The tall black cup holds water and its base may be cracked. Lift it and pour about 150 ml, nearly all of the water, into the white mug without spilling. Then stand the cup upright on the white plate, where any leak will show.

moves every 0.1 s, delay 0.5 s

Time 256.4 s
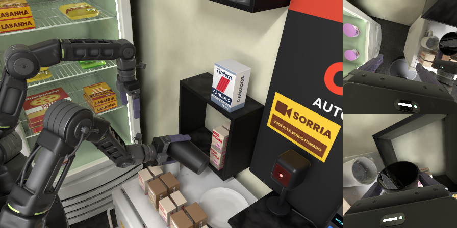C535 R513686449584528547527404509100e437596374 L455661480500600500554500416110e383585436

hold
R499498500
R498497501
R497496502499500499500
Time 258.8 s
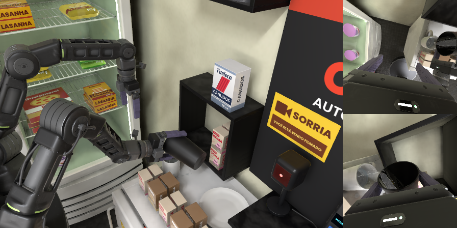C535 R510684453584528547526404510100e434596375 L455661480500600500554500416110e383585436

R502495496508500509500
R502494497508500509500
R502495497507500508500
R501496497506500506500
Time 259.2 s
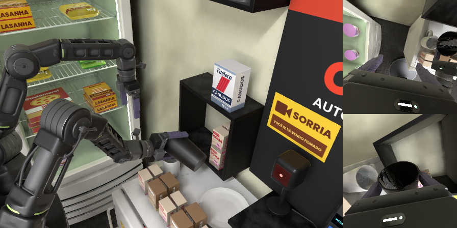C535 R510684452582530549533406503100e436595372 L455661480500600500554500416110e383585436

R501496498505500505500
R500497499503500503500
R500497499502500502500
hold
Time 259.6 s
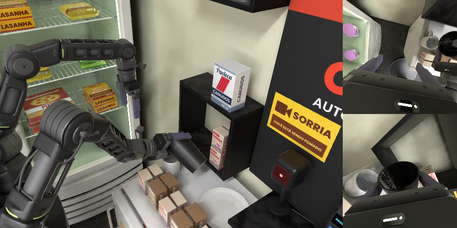C535 R511682451577536553547412491100e439592366 L455661480500600500554500416110e383585436

hold
hold
hold
hold
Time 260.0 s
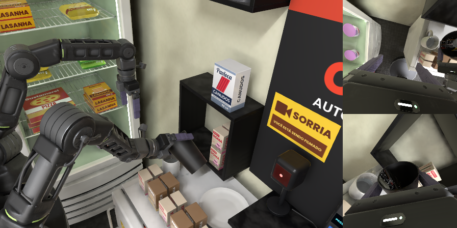C535 R512681451574538555554417485100e441591362 L455661480500600500554500416110e383585436

hold
R499498499
R499497498500499501500
R500496498502499502500
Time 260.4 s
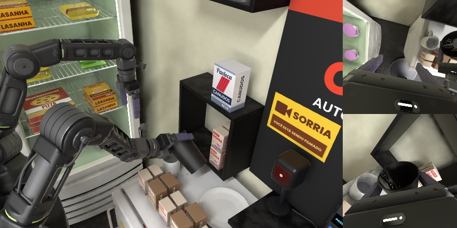C535 R512681451574538556555418484100e441591361 L455661480500600500554500416110e383585436

R501495497503500503500
R501493496504501504500
R502492496505500504500
R503492495506500505500
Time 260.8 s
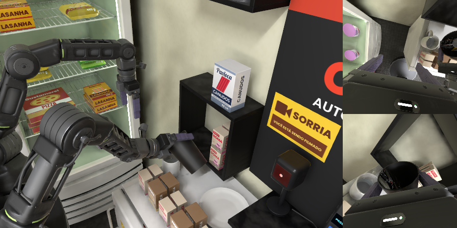C535 R512681451574538556555418484100e441591361 L455661480500600500554500416110e383585436

R504491493507501506500
R505490490508501507500
R505490489509501507500
R507490488509502508500
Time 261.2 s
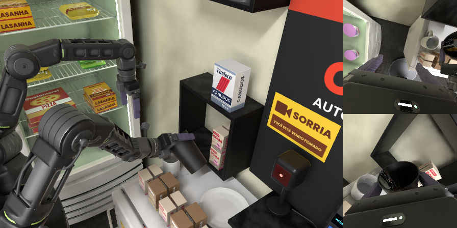C535 R512679450572539557559421481100e442590358 L455661480500600500554500416110e383585436

R507490487510502509500
R509491486511503509500e512503476
R510493486511503508500e521509469
R512492484511504508500e525514463
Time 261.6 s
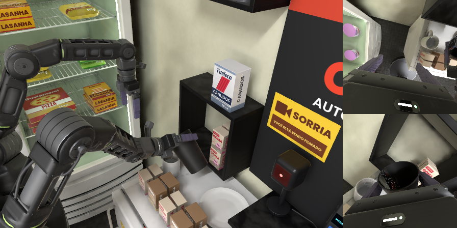C535 R514676447568540561566430472100e444588351 L455661480500600500554500416110e383585436

R513491482512504508500e523516460
R514493481512505508500e521519461
R514495480511505508500e520521463
R515496479510505508500e516521466
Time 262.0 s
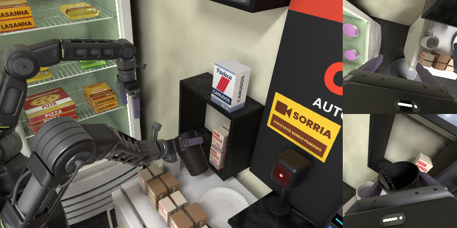C535 R519672441565539565574447458100e450589337 L455661480500600500554500416110e383585436

R516497479509505507500e513520469
R517498479508505506500e509518473
R517498479508505506500e506516477
R518500478507505506500e505516479
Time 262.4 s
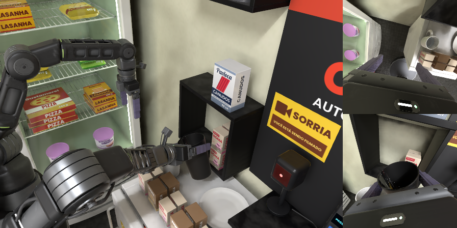C535 R524670434565536567576463446100e457595324 L455661480500600500554500416110e383586436

R520501478507505506500e504515481
R519502480506505505500e504515484
R517503482504504504500e504514486
R516504486503502503500e505514489
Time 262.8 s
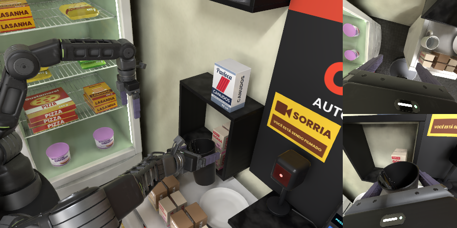C535 R531669425566535566574480436100e462603310 L455661480500600500554500416110e383585436

R514506490502501502500e506515491
R515510492e509520493
R516513494501500500500e511524494
R515515495501500500500e512528494
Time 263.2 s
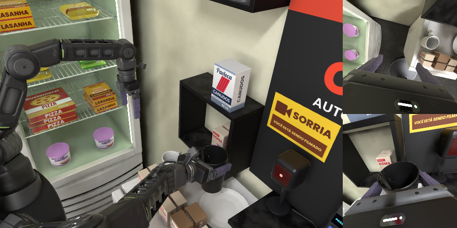C535 R540669416568534565571494429100e463609302 L455661479500600500554500416110e383586436

R511517496e511529494
R506516499e509527495
R503514501e508524498
R501513501e506521497
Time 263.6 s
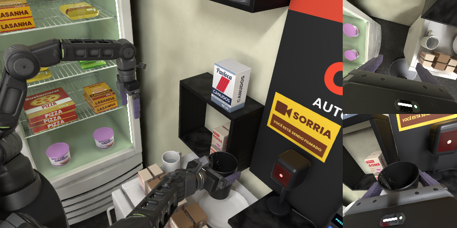C535 R547673411568535564569499428100e466616297 L455661479500600500554500416110e383585436

R500511500e505520498
R499509500e503517497
R499507500e502515497
R499505499e501511497
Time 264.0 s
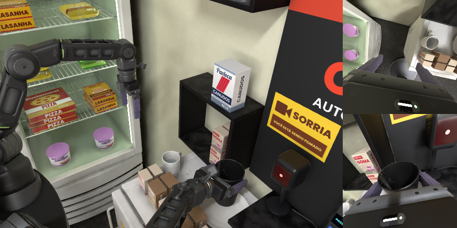C535 R553682410568534565569500428100e471630294 L455661479500600500554500416110e383585436

R499503499e501507499
Re501503501
R499499500500500501500
hold
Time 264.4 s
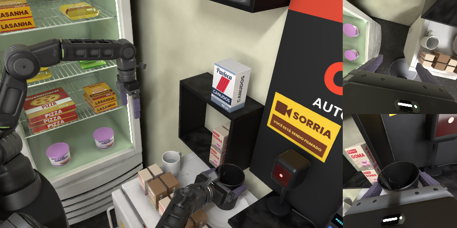C535 R554686410568534565569500428100e473637293 L455661479500600500554500416110e383585436

hold
hold
hold
hold
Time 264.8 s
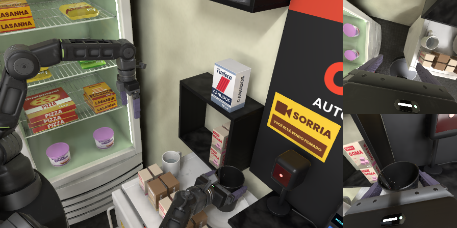C535 R554688409568534565569500428100e473640292 L455661479500600500554500416110e383585436

R498499501
hold
hold
hold
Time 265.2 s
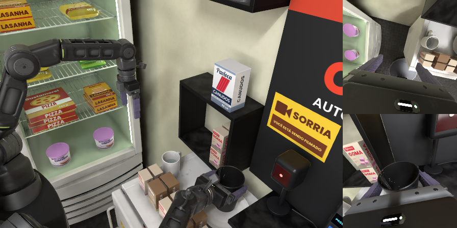C535 R554688409568535565569500428100e473639292 L455661479500600500554500416110e383585436

R498499500
R498501500
R499504500e501512498
R499506500e502516499
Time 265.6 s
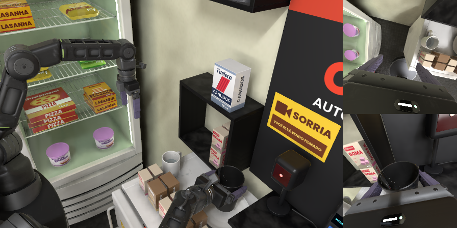C535 R554689410568535565569500428100e473639293 L455661479500600500554500416110e383585436

R499507501e501517497
R498507501e501518498
R497508500
R497507499e500515499
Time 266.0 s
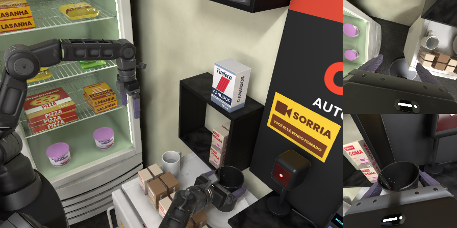C535 R554689410568535565569500428100e473642292 L455661479500600500554500416110e383586436

R498506499e500516499
R499505499
R499504500
R499504500
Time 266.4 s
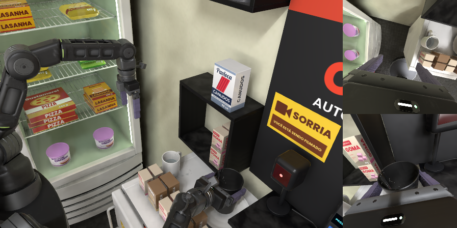C535 R554693410568535565569500428100e473647291 L455661479500600500554500416110e383585436

R499503500e500512501
R498502501e499512499
R498501501e500505500
hold
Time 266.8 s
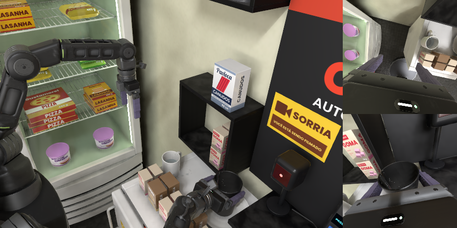C535 R554696410568535565569500428100e473654291 L455661479500600500554500416110e383586436

R499499501
Re499507499
hold
hold
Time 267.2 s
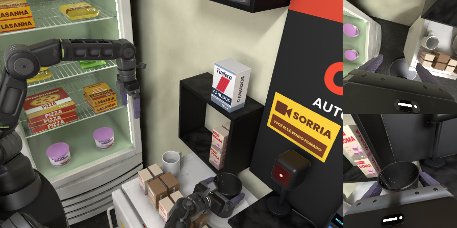C535 R554698410568535565569500428100e473657290 L455661479500600500554500416110e383586436

hold
R498500500
R499500500e499508500
R499501499
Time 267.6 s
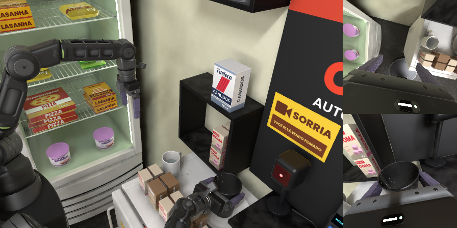C535 R554698410568535565569500428100e473659290 L455661479500600500554500416110e383586436

hold
R500502500e499510500
Re499512501
hold
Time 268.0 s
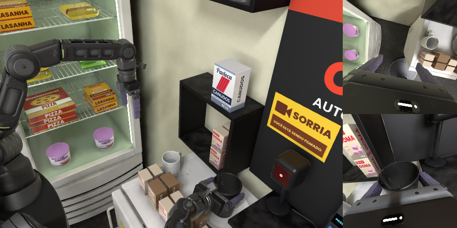C535 R554698410568535565569500428100e473659290 L455661479500600500554500416110e383586436

hold
hold
R499503499500500500514
hold
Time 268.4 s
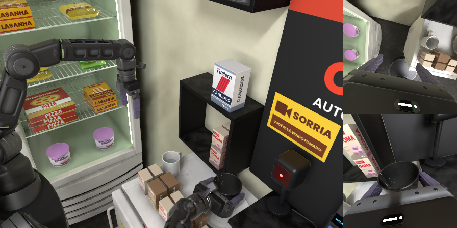C535 R554698410568535565569500428100e472664290 L455661479500600500554500416110e383586436

L499499500
hold
hold
R499498501
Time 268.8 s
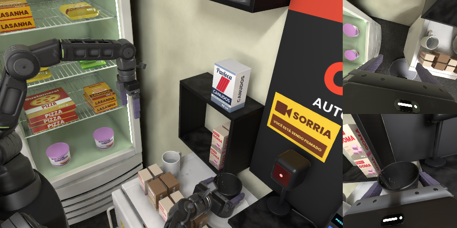C535 R554698410568535565569500428100e472664290 L455661479500600500554500416110e383586436

R498498500
R497497499
R496496497
R495496495
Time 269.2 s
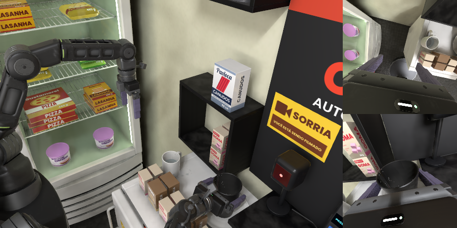C535 R554700410568535565569500428110e472664290 L455661480500600500554500416110e383586436

R494495493
R492494492
R490493492
R488491490
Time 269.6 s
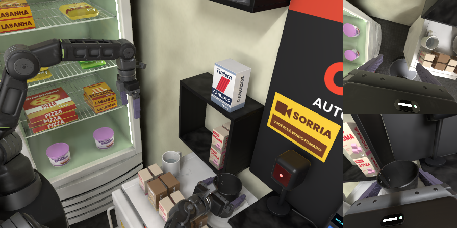C535 R553699410568535565569500428110e471664289 L455661480500600500554500416110e383585436

R486490489
R485489488
R484488487
R484486485
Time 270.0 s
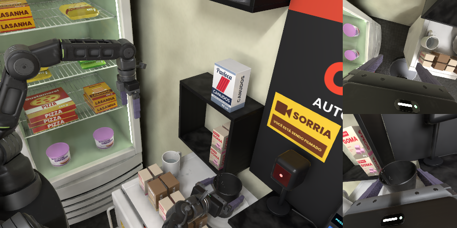C535 R551697407568535565569500428110e470662287 L455661479500600500554500416110e383585436

R483484485
R484481486e486487485
R484481486e485485486
R484483487
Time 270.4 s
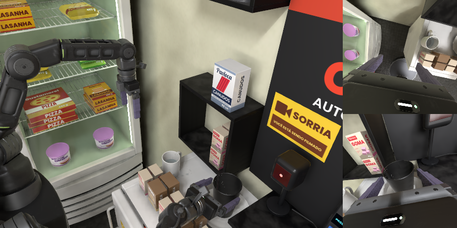C535 R546693402568535565569500428110e466659281 L455661479500600500554500416110e383585436

R485486489
R488488491
R491491493
R494495495
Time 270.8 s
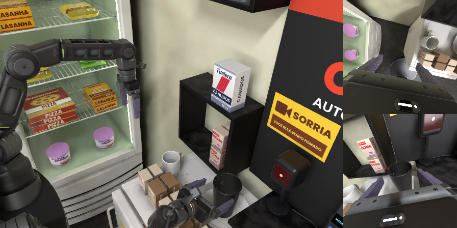C535 R538685395568535565569500428110e458651272 L455660479500600500554500416110e383585436

R496497498
hold
hold
hold
